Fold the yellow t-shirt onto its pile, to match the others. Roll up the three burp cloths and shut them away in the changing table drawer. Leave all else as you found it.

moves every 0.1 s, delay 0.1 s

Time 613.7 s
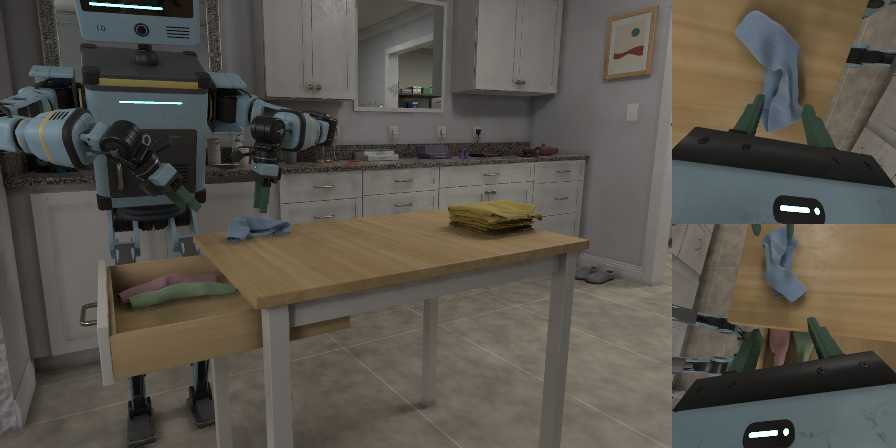C511 R414542522546574549574499433067e312492501 L451547556482598501461492592053e489491628

R508503502499496501500 L522494504495507508500
R507503502499496501500 L522495504495507507500
R506502502499496501500 L520496504495506507500
R505502502499496501503 L518496503495505507504
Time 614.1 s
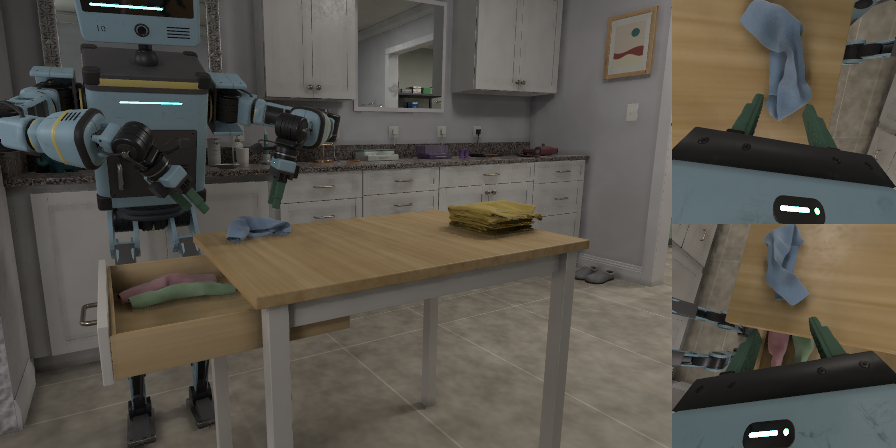C511 R417543523542576551578499437067e318492503 L459545558472596496471495595056e491489637

R504502502499497501500 L515496502496505506500
R503501501499498501496 L511497501497504504500
R501501500 L506499501498502502500
hold
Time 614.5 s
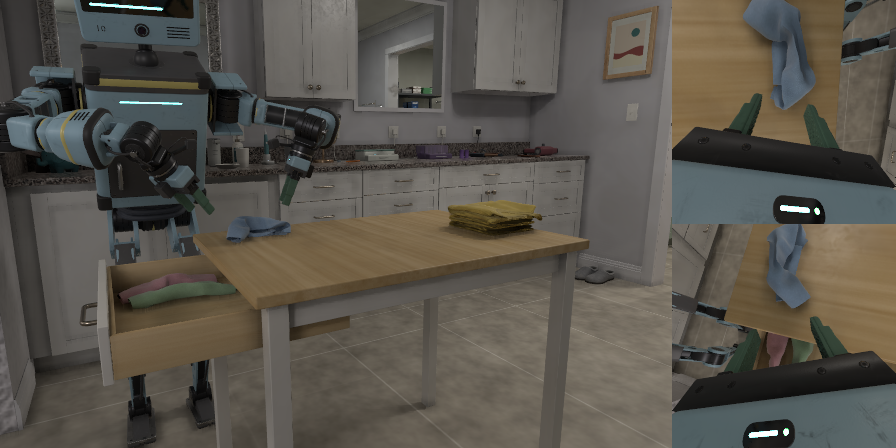C511 R418543524538577551580500440066e321492503 L465544559464593493477499597060e491489640

L500500500
hold
hold
hold
R504502502500497500500
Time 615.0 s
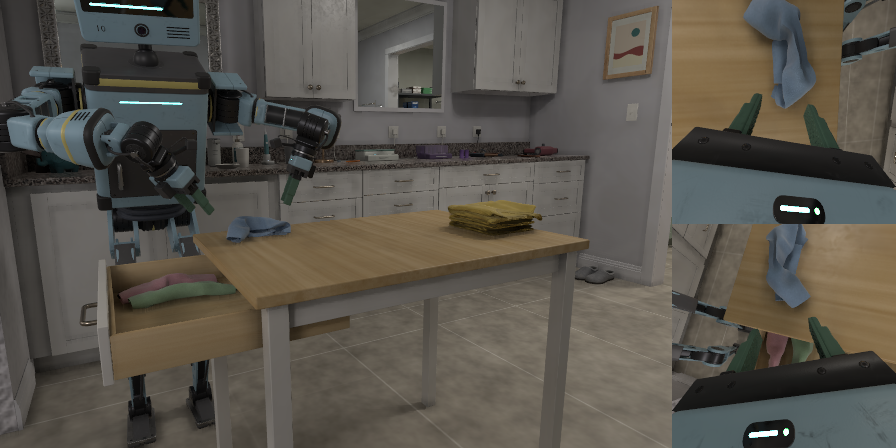C511 R418544524538577551580500441066e321492503 L465544559464593493477499597060e491489640

R508504504499495500500
R511506505499494501500
R512508505499494501500
R514509506498493501500
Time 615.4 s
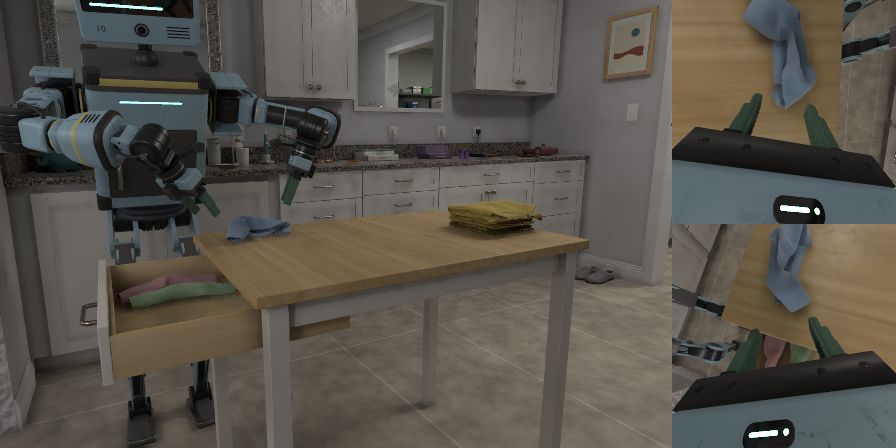C511 R422546526533578553585500447066e328493506 L465544559464593493477499597060e491489640

R514509505498493501500
R515509505499494501500
R514510505499494500500
R513509506498494500500
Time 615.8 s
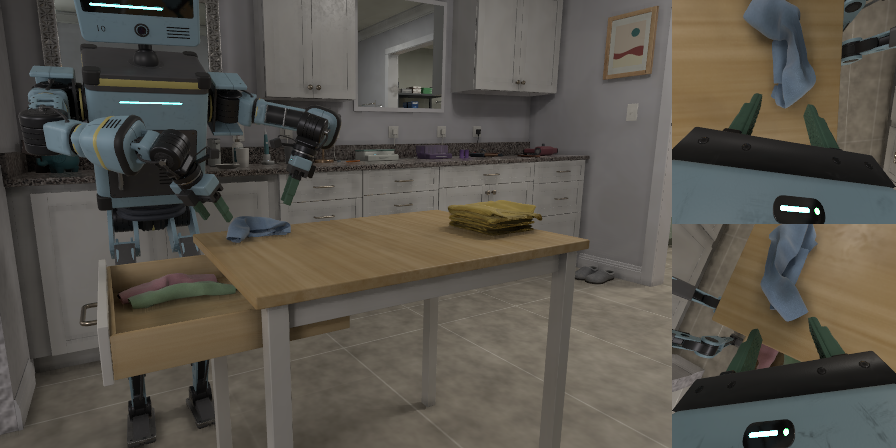C511 R429550528527579555590500456066e339495512 L465544559464593493477499597060e491489640

R512509506498495501500
R510509506498496501500
R508509506499496500500
R506509507499495500500
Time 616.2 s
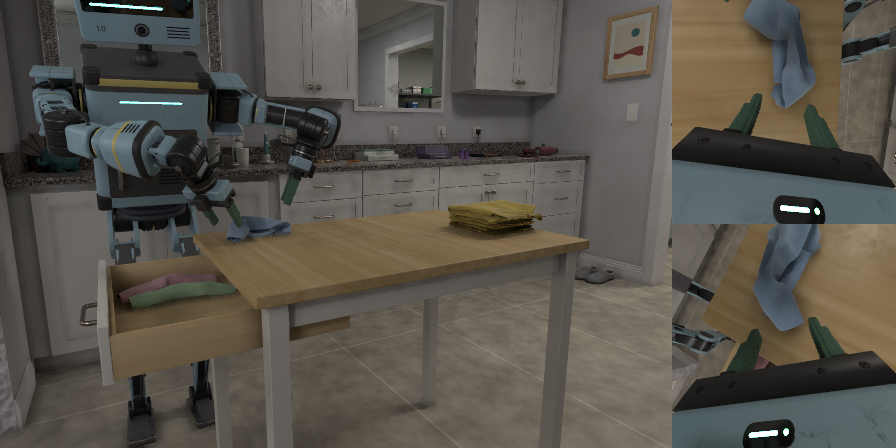C511 R433555531522580555593500464066e347496517 L465544559464593493477499597060e491489640

R505509509498496501503
R505510510498496501500
R504510510499497500497
R503509508499498500500
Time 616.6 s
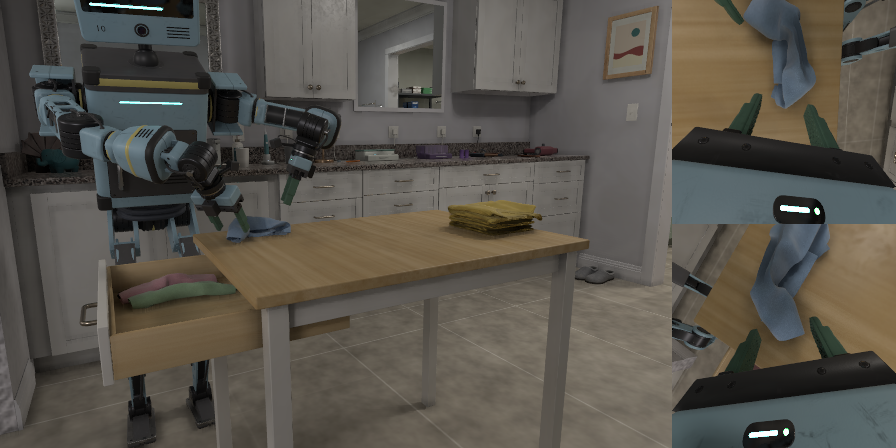C511 R435558535518582555595500469064e351497522 L465544559464593493477499597060e491489640

R503508507499498500500
R503508506
R503508505
R502507504
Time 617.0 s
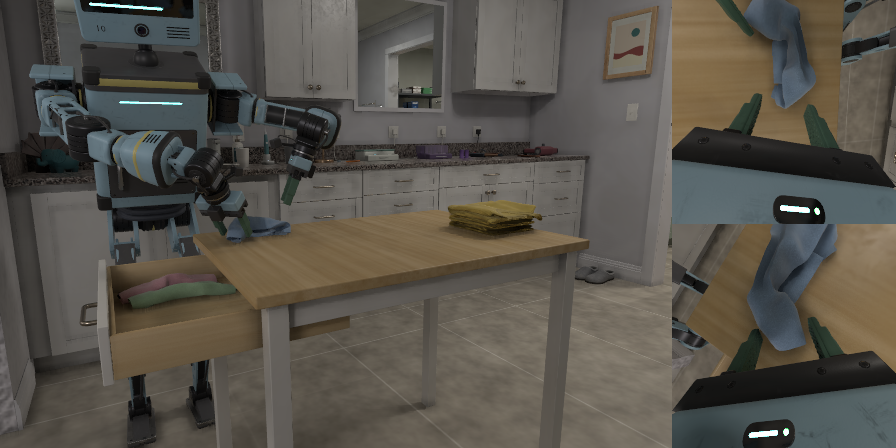C511 R436562538517582554596500470065e353499525 L465544559464593493477499597060e491489640

R502506503500500500503
hold
R501501501500500500494
R500500500
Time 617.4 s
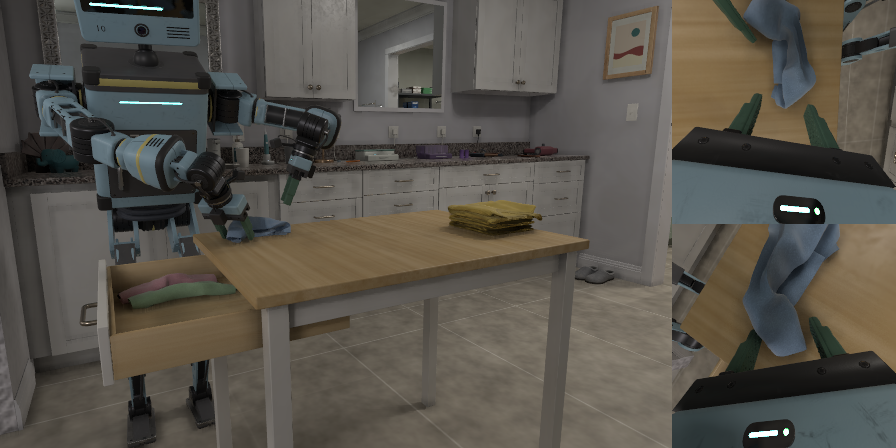C511 R437563539517582554595500470067e354500526 L465544559464593493477499597060e491489640

hold
hold
hold
R500500500500500500491
hold
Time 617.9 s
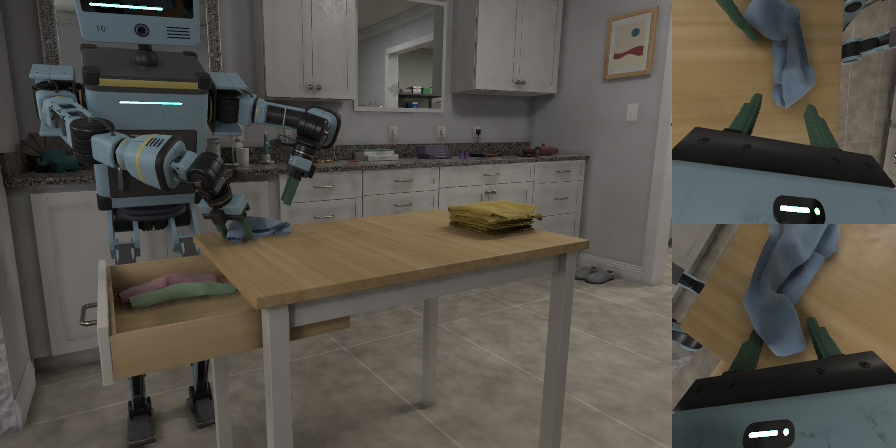C511 R437563539517582554595500470056e354500526 L465544559464593493477499597060e491489640

hold
hold
R500500500500500500490
R500500500500500500490
hold
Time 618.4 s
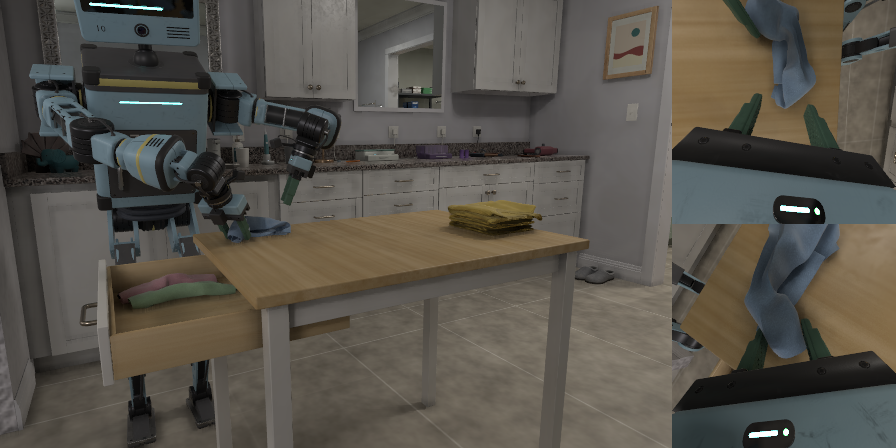C511 R437563539517582554595500470043e354500526 L465544559464593493477499597060e491489640

hold
R500500500500500500492
hold
hold
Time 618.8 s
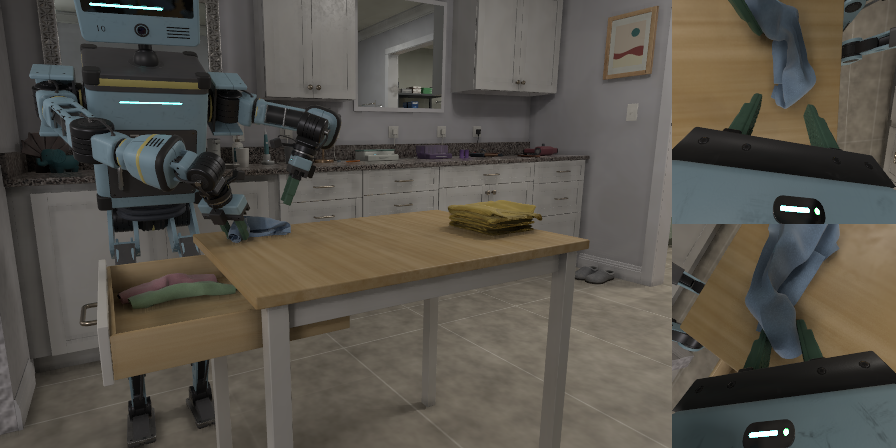C511 R437563539517582554595500470035e354500526 L465544559464593493477499597060e491489640

hold
R500500500500500500492
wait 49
R500500500500500500490
hold
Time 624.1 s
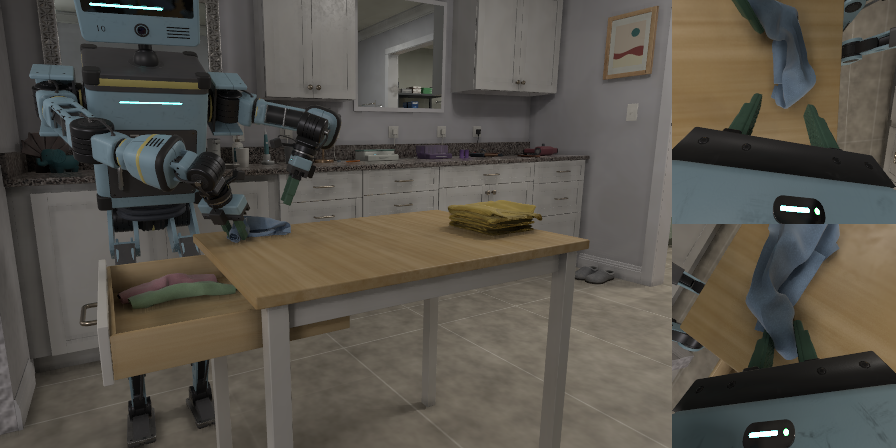C511 R437563539517582554595500470027e354500526 L465544559464593493477499597060e491489640

hold
hold
R500500500500500500492
hold
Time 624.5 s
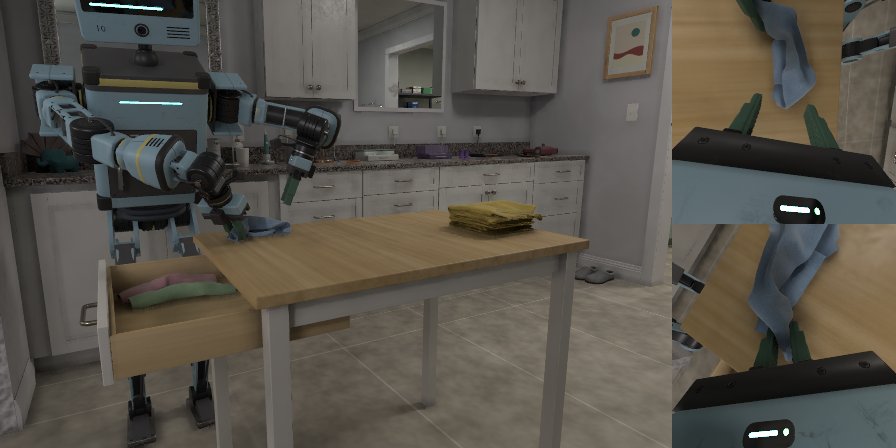C511 R437563539517582554595500470013e354500526 L465544559464593493477499597060e491489640

hold
hold
R500500500500500500495
R500500500500500500495
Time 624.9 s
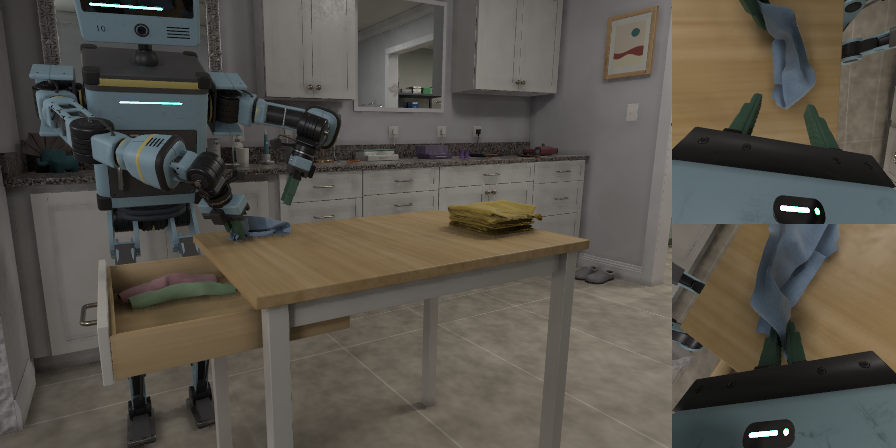C511 R437563539517582554595500470006e354500526 L465544559464593493477499597060e491489640

hold
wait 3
R500497500499501500500
R499493499498502501500e497492493
R499489498497502501500
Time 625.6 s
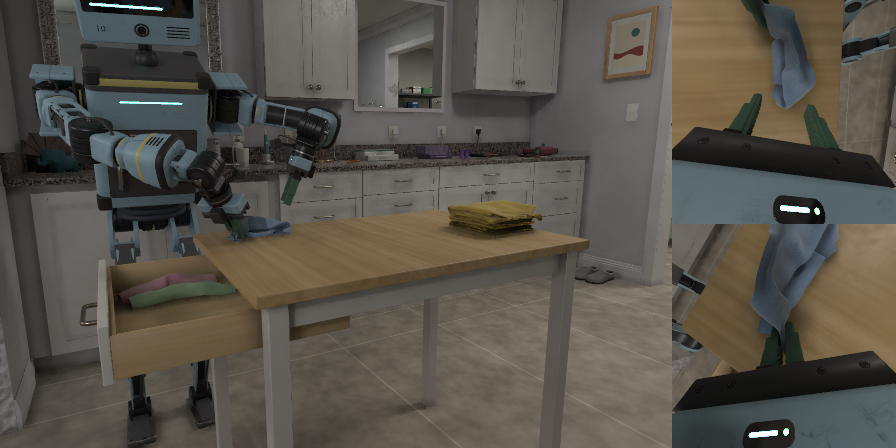C511 R437562539518583553595500469006e353498524 L465544559464593493477499597060e491489640

R499487498498501501500
R498487499498501501500
R499486499497502501500
R499485498497502501500
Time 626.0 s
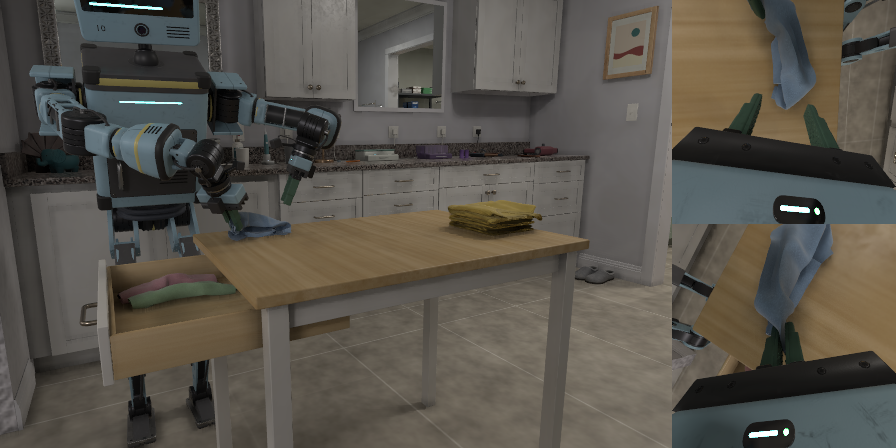C511 R436556538518585549594500467006e351494521 L465544559464593493477499597060e491489640

R498484498497502501500
R498483498497502502500
R498483497496502502500
R498482497496502502500
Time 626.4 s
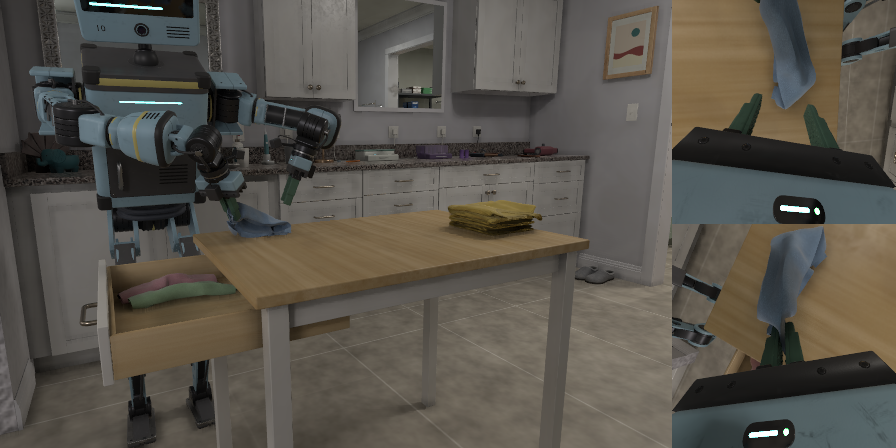C511 R435549537517588544593500464006e350489518 L465544559464593493477499597060e491489640

R498482496495502502500
R498481495494502502500e499480495
R497479495494503503500e499477495
R497478494494503504500
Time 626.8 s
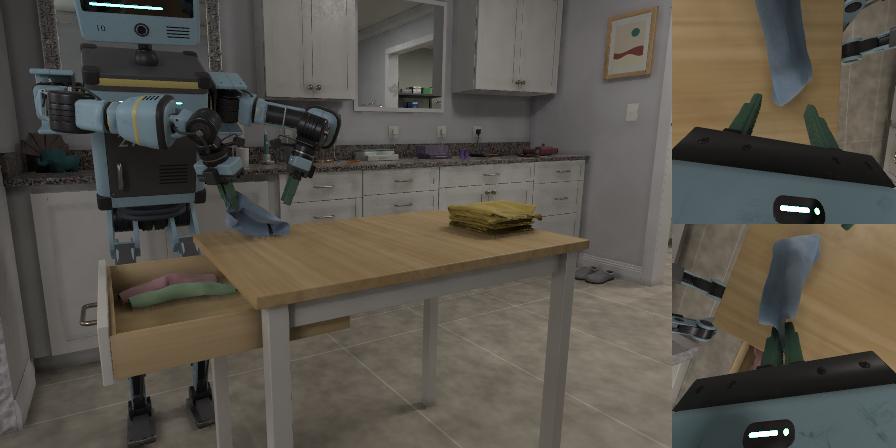C511 R434540535516592535592500460005e349481515 L465544559464593493477499597060e491489640

R496478494493503504500
R497477494493503503500
R496477493493503503500
R496477493493503504500
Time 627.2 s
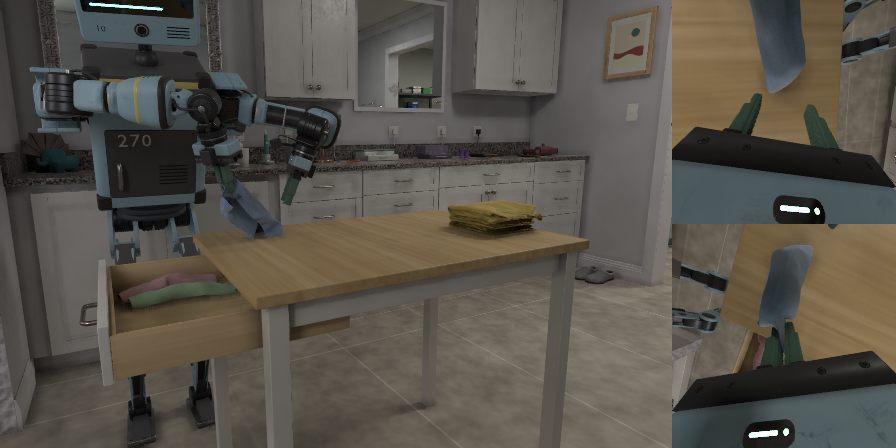C511 R433529532512597523590500456005e349472515 L465544559464593493477499597060e491489640

R496478492493503504500
R496479493493502503500
R495479492494503503500
R494479491494503504500e501480503
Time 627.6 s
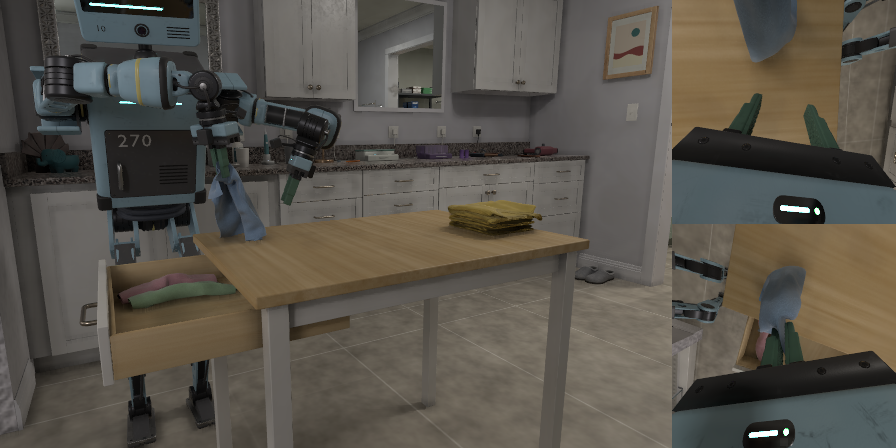C511 R431521529508599514588500452005e349464515 L465544559464593493477499597060e491489640

R494478490494503504500e501479504
R494478490494503504500
R494478490494503503500
R494481490495503503500
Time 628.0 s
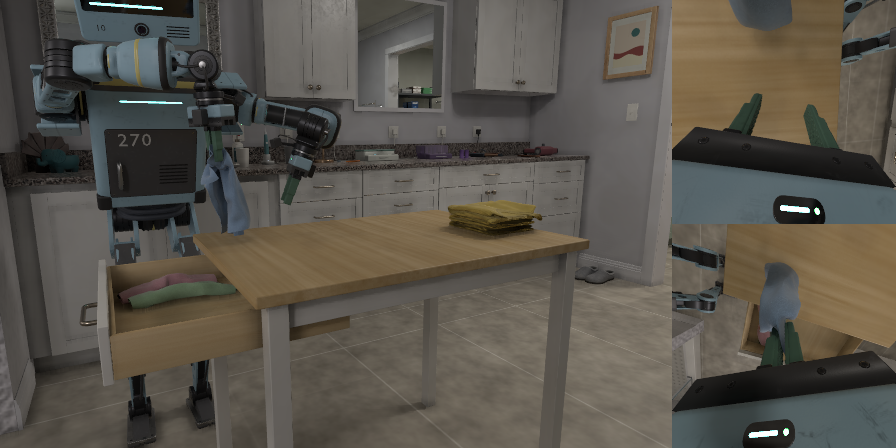C511 R428511524503600505586500448005e349456517 L465544559464593493477499597060e491488640

R494480489495503503500
R493481490495502504500
R494481491495502503500
R495482492496502503500
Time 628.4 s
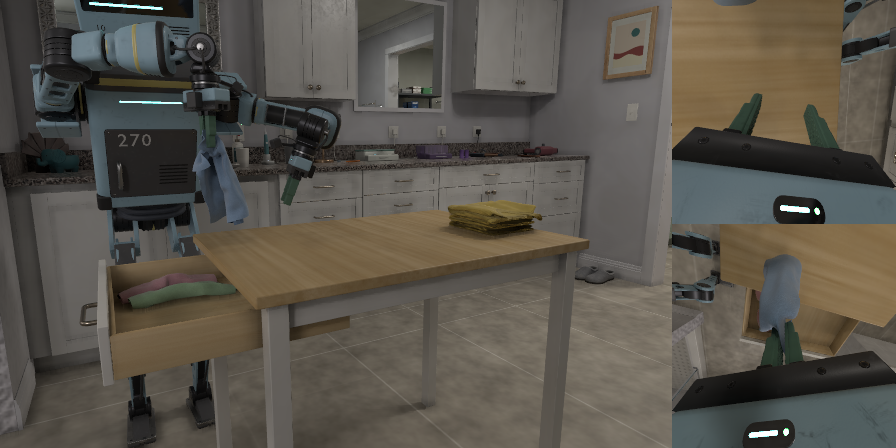C511 R426503520499600497584500445005e349450518 L465544559464593493477499597060e491488640

R495482491496502503500
R495482491496502502500
R495481492496502502500e499486505
R495482491497502503500e500487507
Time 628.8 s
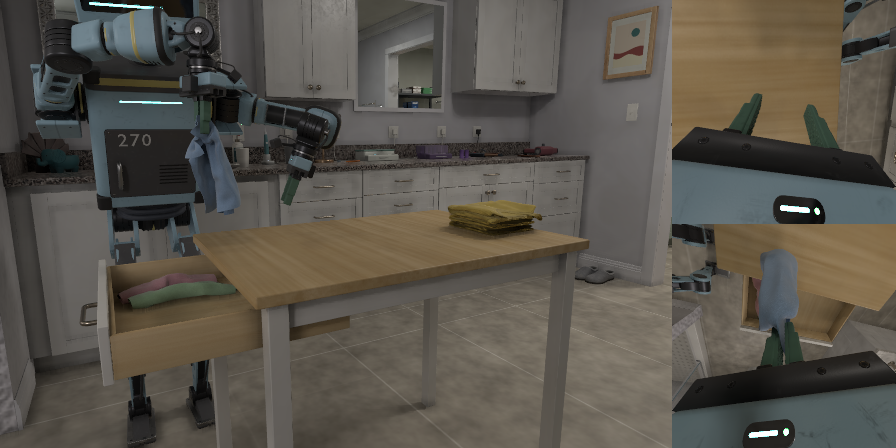C511 R423493516494599491582499443005e349445520 L465544559464593493477499597060e491488640

R495483491497501503500
R495485492497501502500
R496486493497501501500
R497490495498501502500
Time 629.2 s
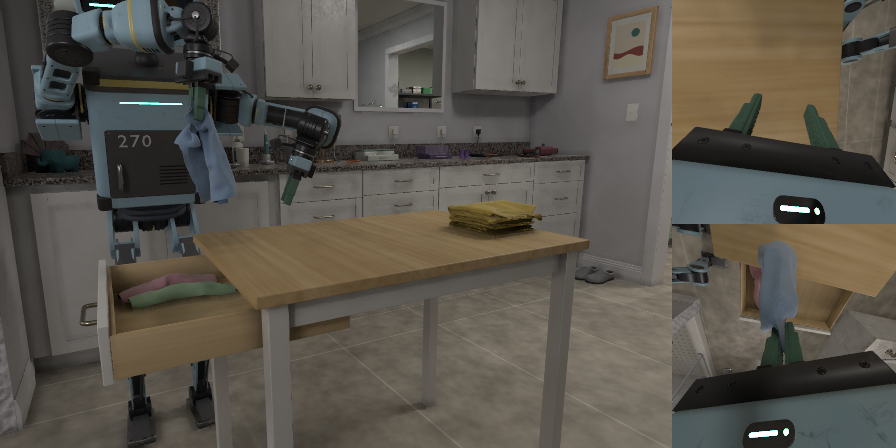C511 R421488512492599487581499441005e349442522 L465544559464593493477499597060e491489640

R498492496498501502500
hold
hold
R500500500
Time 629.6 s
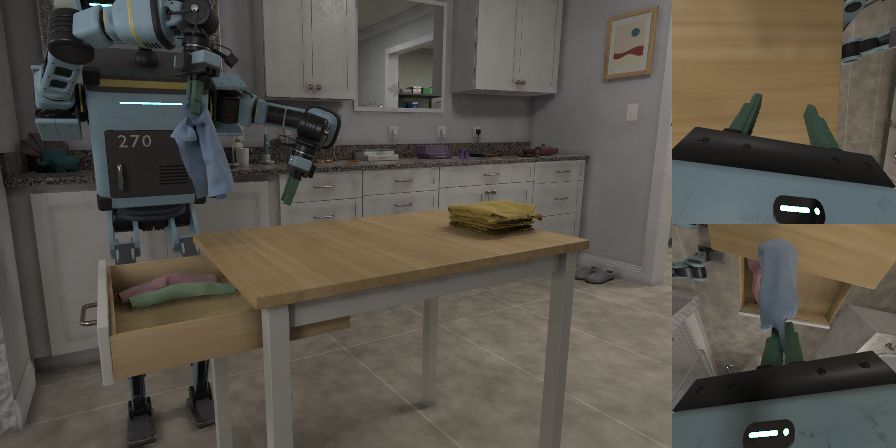C511 R421486511490598485581500441005e350441523 L465544559464593493477499597060e491489640

hold
hold
hold
hold
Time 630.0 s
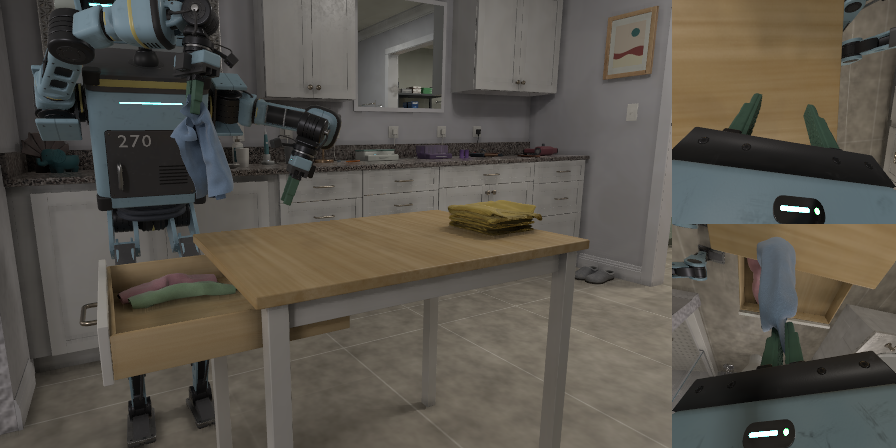C511 R421486511490598485581500441005e350441523 L465544559464593493477499597060e491489640

hold
hold
hold
hold
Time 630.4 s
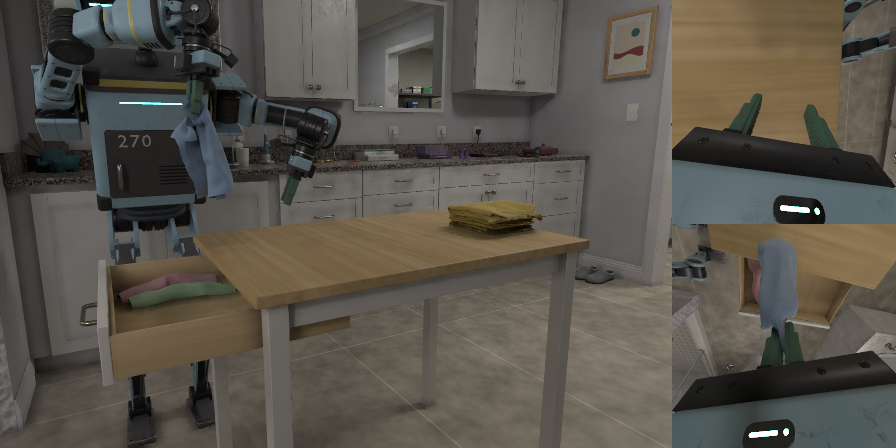C511 R421486511490598485581500441005e350441523 L465544559464593493477499597060e491489640

hold
hold
hold
hold
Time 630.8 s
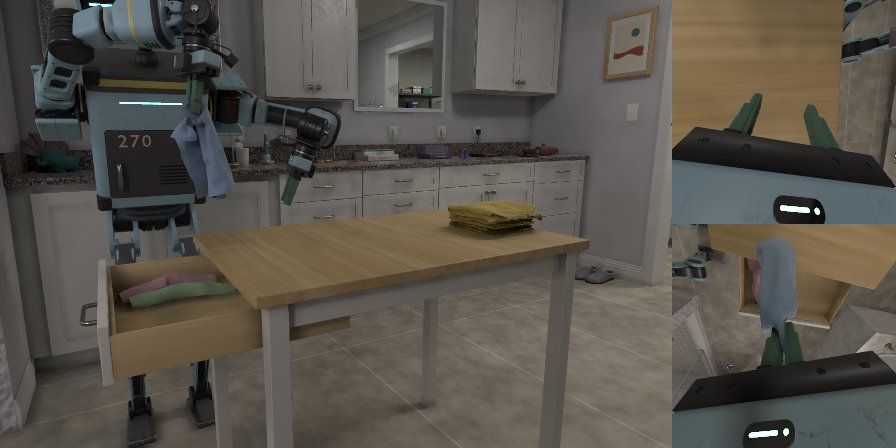C511 R421486511490598485581500441005e350441523 L465544559464593493477499597060e491489640

R500500500501500499500 L501500501500500500503
R505501503503501496500 L506498504500499501500
R510502507506502494500 L511496507500497502493
R513502510507502492500 L516495510499497503500
R515503511507501491500 L519494512499497503500
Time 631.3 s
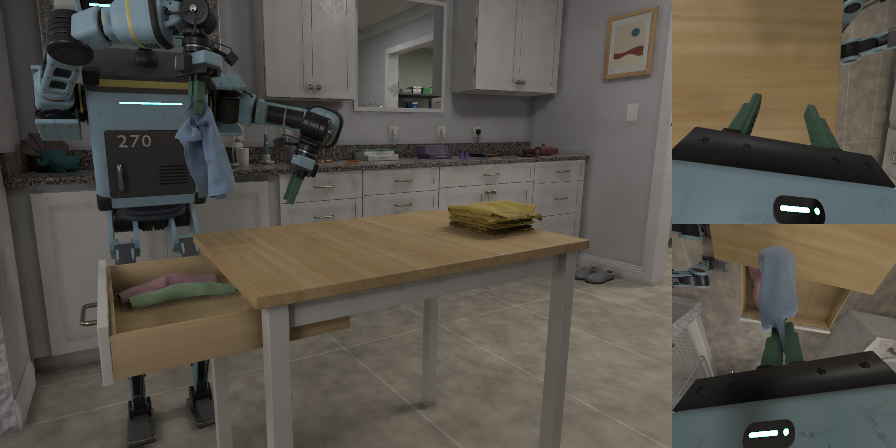C511 R424486513496600492580498439005e349442522 L469543561462592491475499597056e491488644

R516503511508501490500 L521493514499496503497
R517503512509502490500 L523493515499496503495
R518503513509502490500 L524493515499497503500
R519502514508502490500e500506497 L524494515500497502500
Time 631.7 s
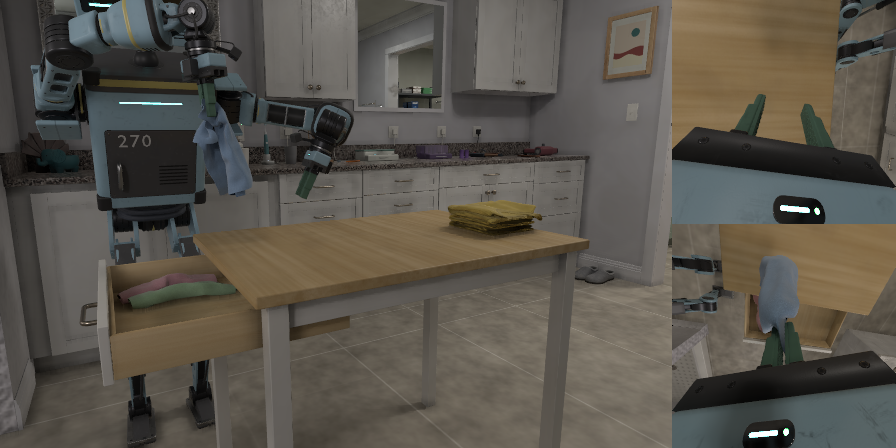C511 R431488519510599504578495437005e349446520 L478540567459590488470499595051e491485652

R520503514508502490500e500508497 L524494516500496502500
R520503514509501490500e501510497 L524493516499496503495
R520505514509501490500e500511497 L522494515499497503500
R520504514508502490500 L521496514499497502500
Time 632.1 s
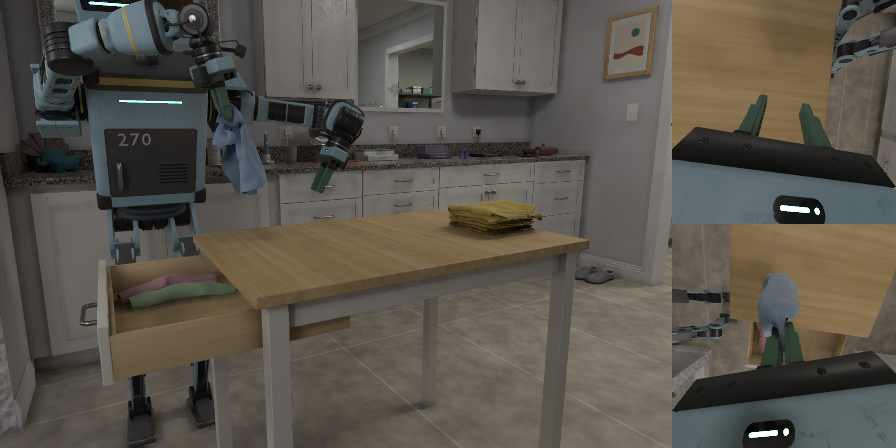C511 R439489525525595516575492435005e350450519 L489537574456588484464499593046e490481657

R520504514508502490500 L518497512500497502500
R520503515507501490500 L516496511499497502497
R519507514506502490500 L513499510499498501500
R520507514504503489500 L513500508499498500500
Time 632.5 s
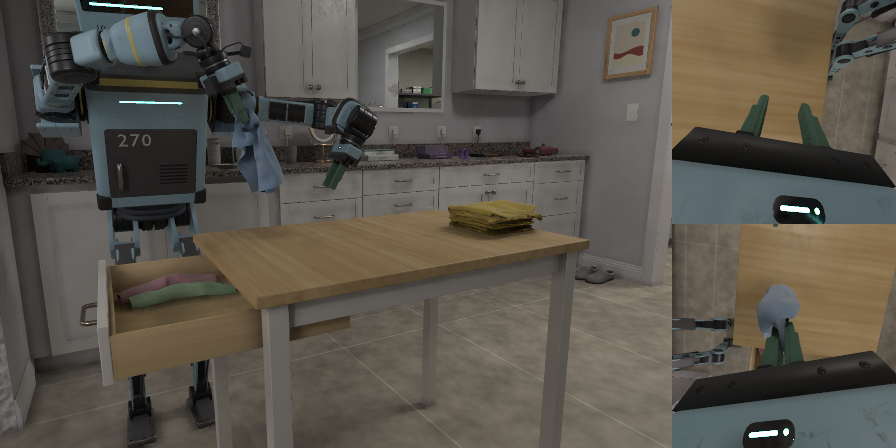C511 R448491531539588526572488432005e351456518 L496535580454587481461499592043e490480661

R521509513503503489500 L512500508498498500500
R522512514503502489500 L511500508498498500500
R522514515503502489500 L511500508498498499500
R522514514502503489500e502514500 L510500507498499499497
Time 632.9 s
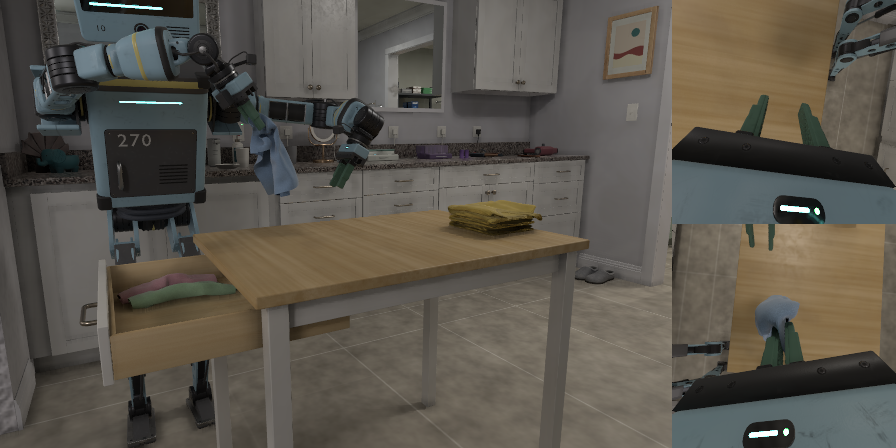C511 R457496538553579529567481428005e352463517 L501535583455586478458501591043e489479663

R520514513502503489500e503513501 L509500506498499500507
R519514513502502490500e504514502 L509500506498498500500
R517513512502502491500 L509499506
R514516511502502493500 L508501507499499500500
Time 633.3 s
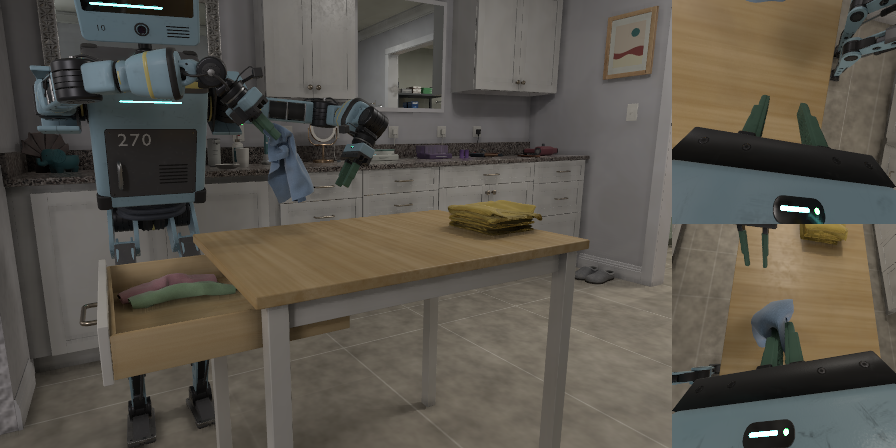C511 R466502544566569529561474425005e354469518 L505536586456586474456504590040e489478665

R512512510501502494500 L508499505
R509514509499503495500 L507501505499499500497
R508515509498503496500 L506500504499498500500
R507513508499502496500 L505500504499498500500
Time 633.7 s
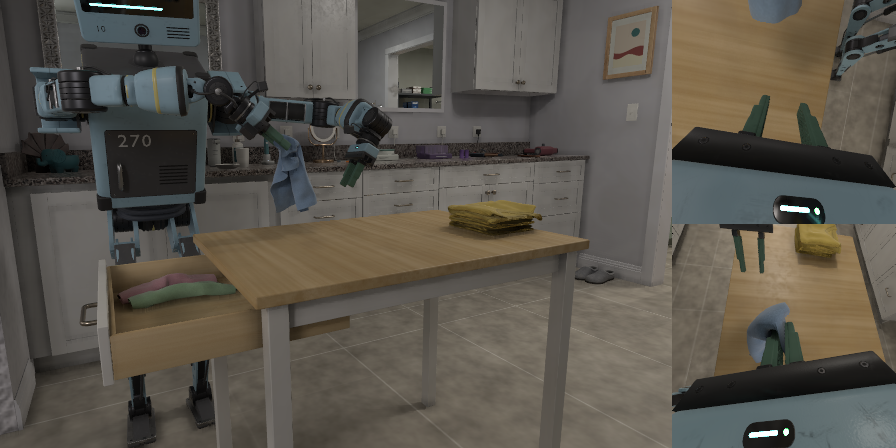C511 R471508548573563527556469423005e355473520 L509535589456585472454506589037e488478667

R506512506499502497500 L504500504499499500500
R504509504499502497500 L504500503
R502505502
hold
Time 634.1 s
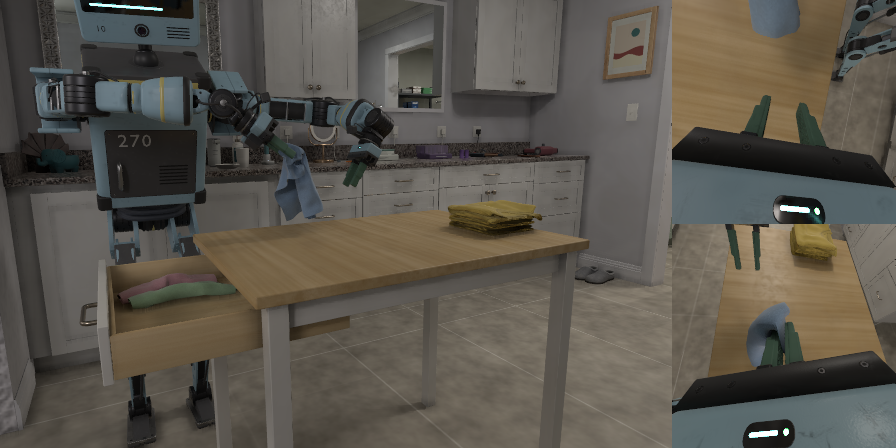C511 R473513551576560524552465422005e356475521 L511535590457585470453507588037e488477667

hold
R500500500
hold
hold
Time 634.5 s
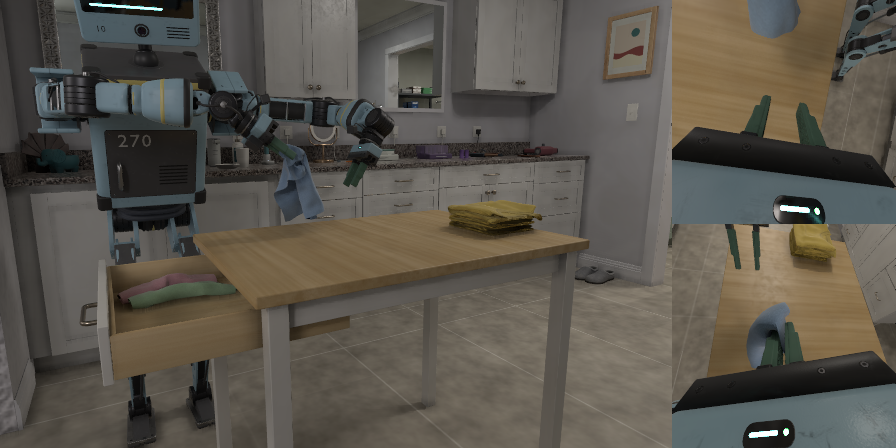C511 R473513551576560524552465422005e356475521 L510535590457585470453507588037e488477667

hold
hold
hold
hold
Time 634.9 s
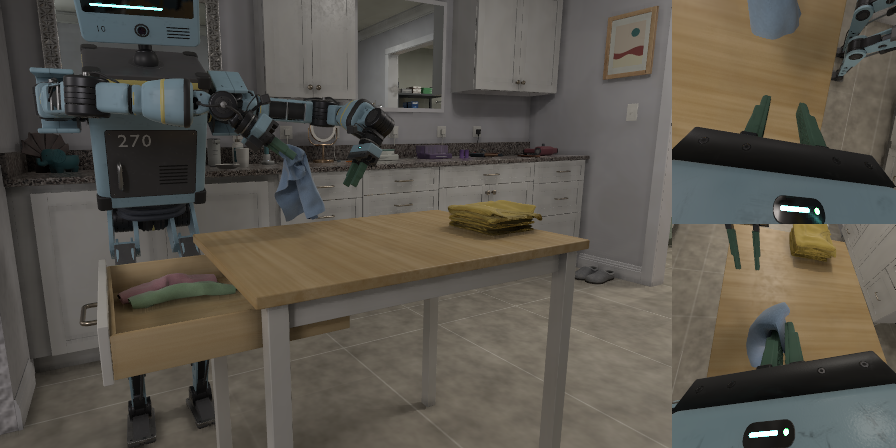C511 R473513551576560524552465422005e356475521 L510535590457585470453507588037e488477667

hold
hold
hold
hold
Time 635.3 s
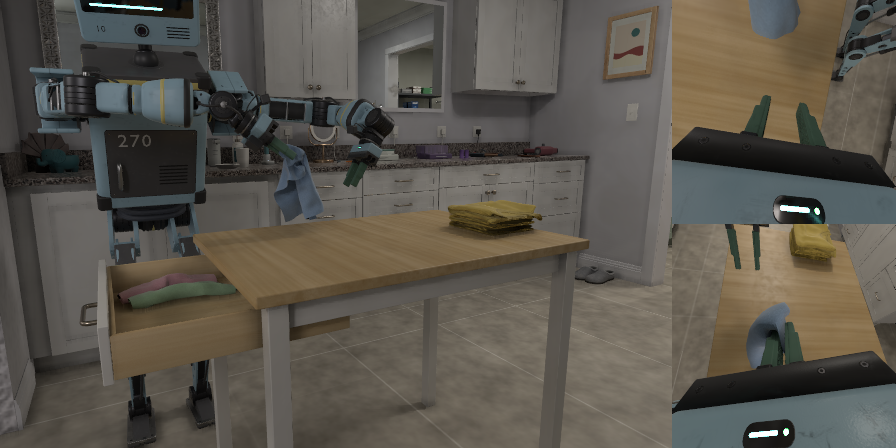C511 R473513551576560524552465422005e356475521 L510535590457585470453507588037e488477667

hold
hold
hold
hold
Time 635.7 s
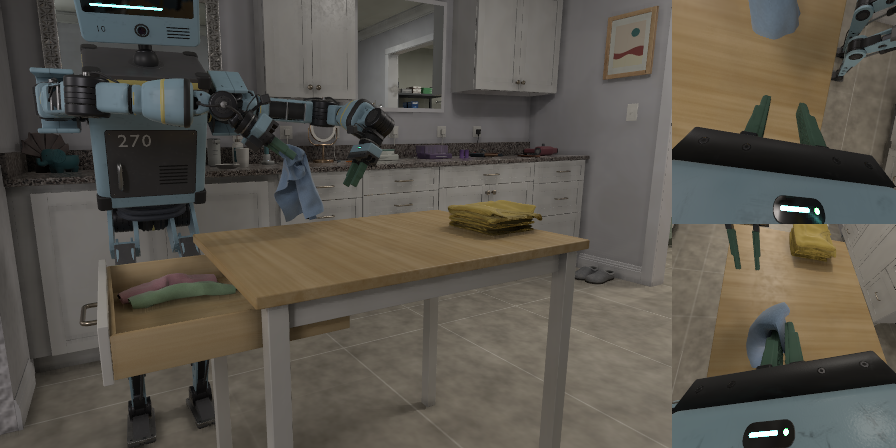C511 R473513551576560524552465422005e356475521 L510535590457585470453507588037e488477667

hold
hold
hold
hold
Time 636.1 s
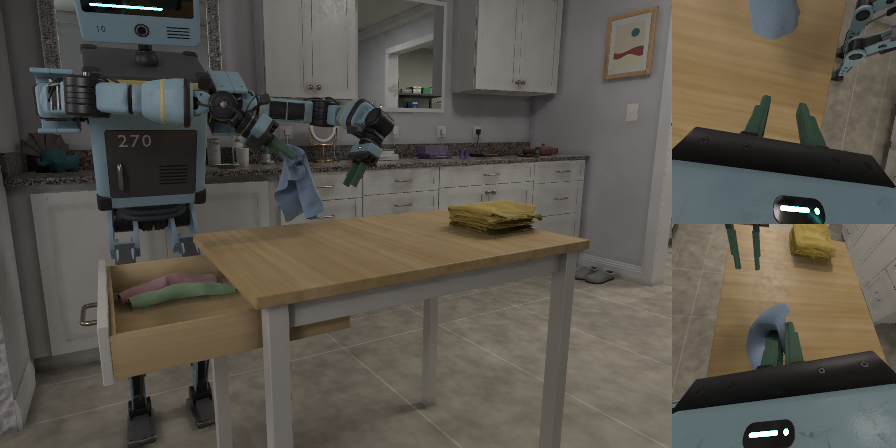C511 R473513551576560524552465422005e356475521 L510535590457585470453507588037e488477667

hold
hold
R500504500501502502500
R499508500503503503500 L500500499
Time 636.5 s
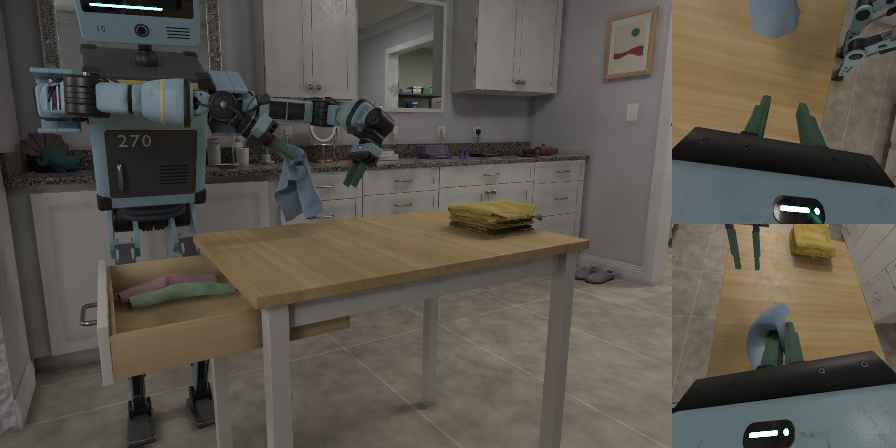C511 R473513551576560524552466422005e356475521 L510535590457585470453507588037e488477667

R499510500504503503500 L500500498
R499511500505503504500 L501500498
R499512501505503504500 L501500498
R499513500504503504500e503503503 L500500498
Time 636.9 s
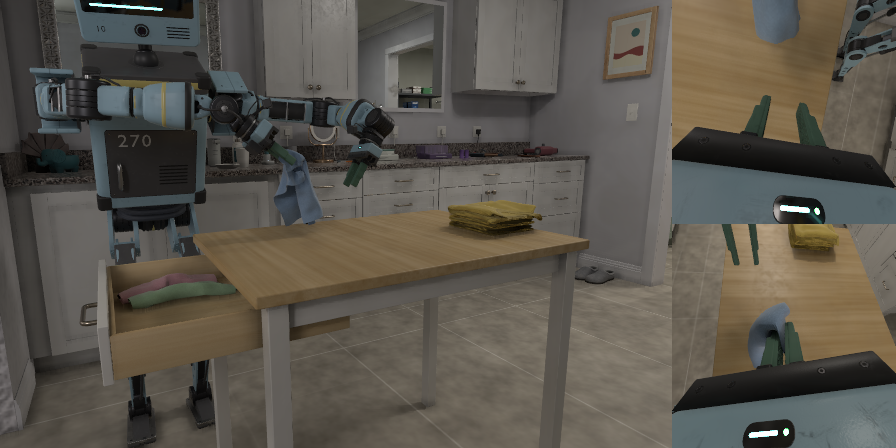C511 R473517551574563524550474417005e357477522 L511535589457585470453507588037e488478667

R499513500504504504500e503502503 L500500498
R499511500504504504500e502504503 L500500498501500501500
R498511498504503504500e501505502 L500501498
R496510497504502505500e500503501 L500501497
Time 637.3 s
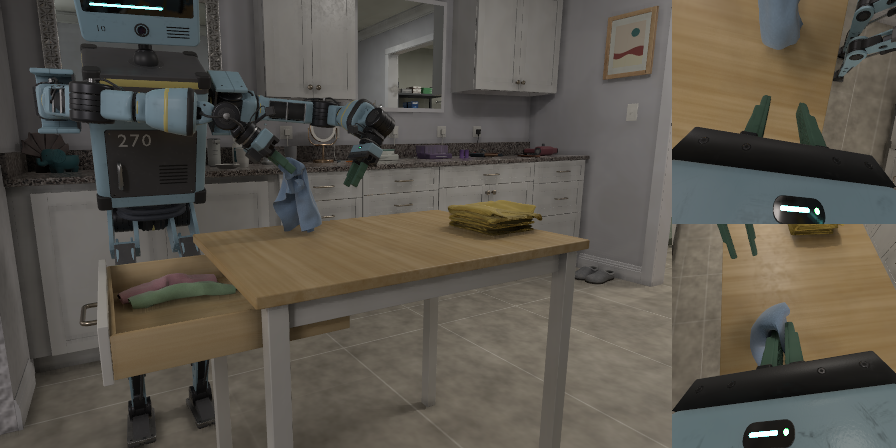C511 R472523551571566525547482413005e358479523 L511535588456585471453506588037e489478665

R492510496504502505500 L500500497
R490510494503502505500 L500500497
R488510492503502505500 L500500497
R487509491503502505500 L500500497501500500500
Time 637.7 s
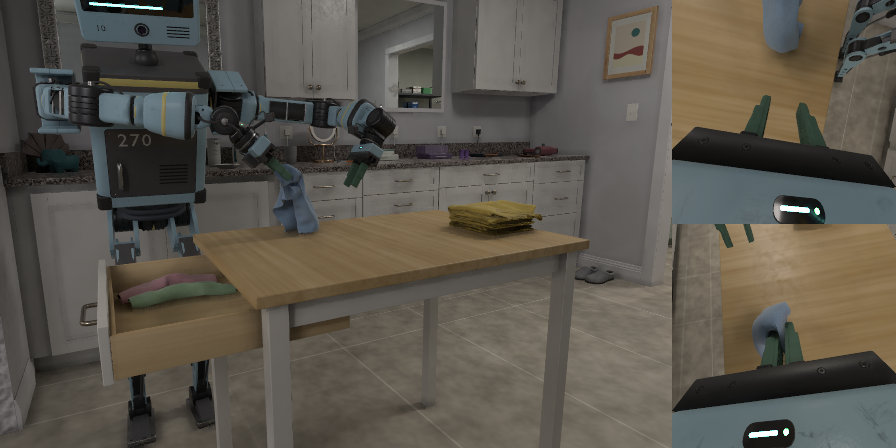C511 R469527548566570526545490411005e356480521 L511536587456585471453506588037e489479664

R486509491503502505500 L500500497
R485509491503502504500 L500500497
R485509491503502504500 L500500497
R486509491502502504500 L500500497
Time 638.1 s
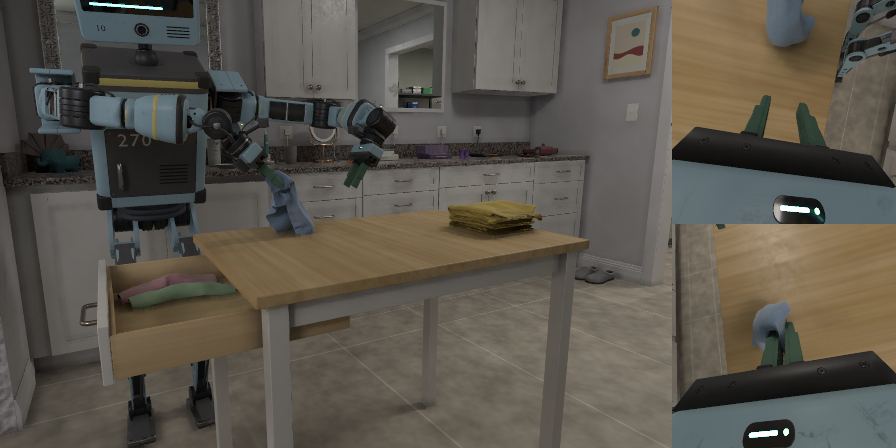C511 R462531544563573527543497410005e352482518 L511535586456585472453505588037e489480663

R488510493501501504500 L500500497501500501500
R489510493501500504500 L500500497
R489510494501500504500 L499500496
R489510493500500503500e494499495 L498499496
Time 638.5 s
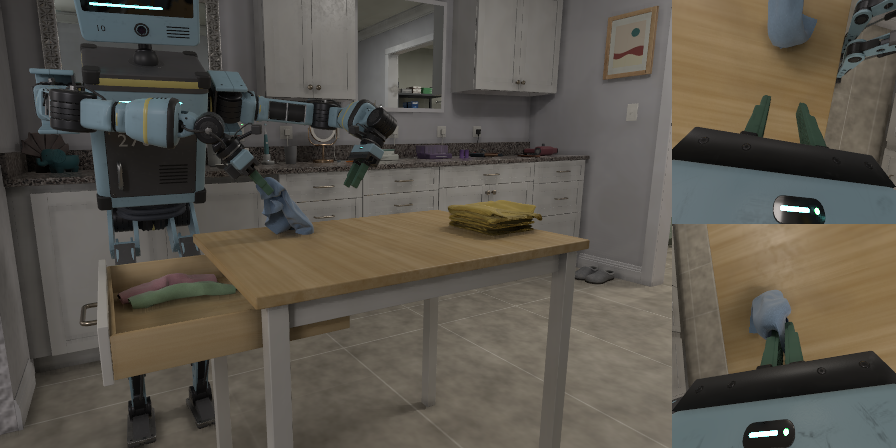C511 R457536541558576528542501409005e349483516 L511536585455585473453504588037e490480661

R489511493500500503500 L497499496
R489510493500500503500 L496500495501500500500
R489511494500500503500 L496500494
R489511494500500503500 L496500494
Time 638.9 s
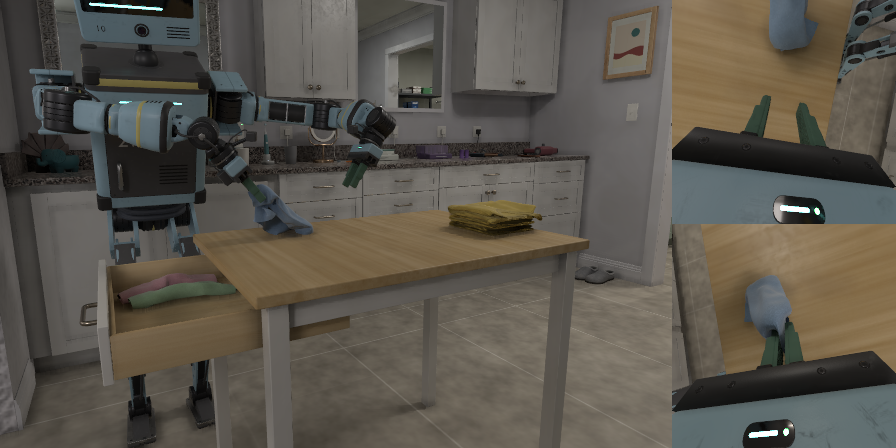C511 R452540538555579528542503409005e346484514 L509535582455585473453503588037e490481660

R489511495500500503500 L495500493e501498496
R490511495500500503500 L494499493501500501500
R490511494 L493499493
R489512494500499501500 L492501493
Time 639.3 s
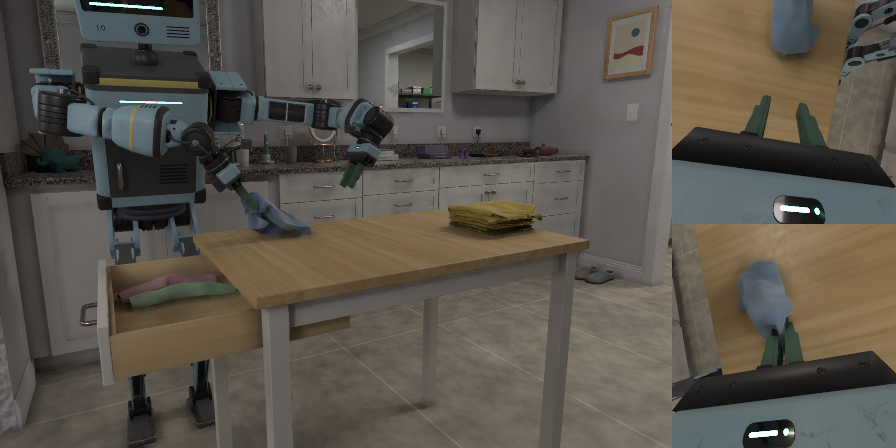C511 R448545536552581528542505409005e344486512 L507535579454585474453502588037e490481658

R490511495499498500500 L492499492
R490511496 L492499492501500500500
R490511496 L493499493
R490512495500499500500 L492499493
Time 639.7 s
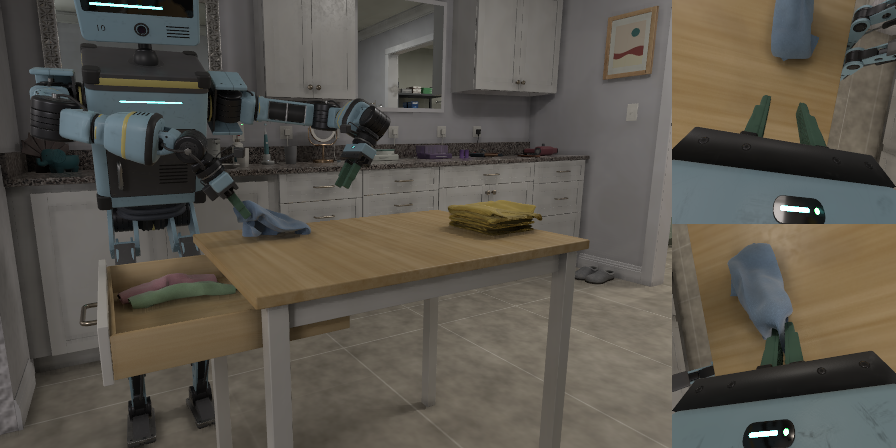C511 R443550533551581528543504410005e340488511 L504535576454585475453501588037e490481656

R490511495499498500500 L492499492
R490511496 L493500492501500501500
R491511497499499500500 L494499493
R491511496500499499500 L494499494
